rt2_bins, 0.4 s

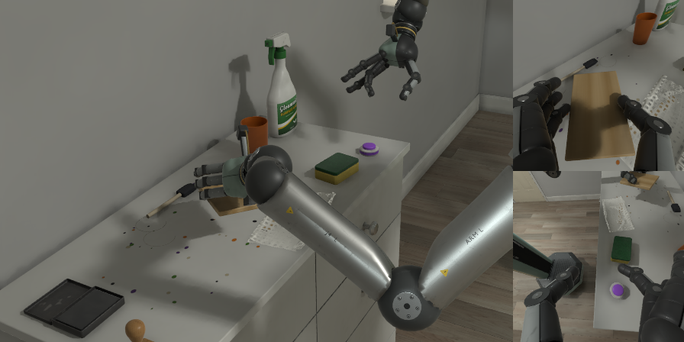R 557 -241 171, -8 76 -64, 100 9 -1, 59, tips 0 -39 145, 23 102 129, 0 37 147, -23 100 132. L 706 209 109, 71 -47 -53, -64 -75 -19, 84, tips 0 39 146, 23 -63 147, 0 -63 146, -23 -52 148. Camera -35 1238 776, 49 -75 -45, -85 -52 -5

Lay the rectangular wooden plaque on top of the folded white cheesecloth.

0 128 128 128 128 128 128 134 128 128 128 128 128 128 128 128 128 128 128 128 108 105 126 128 127 70 116 128 128 128 128 128 128 128 128 128 128 128 128
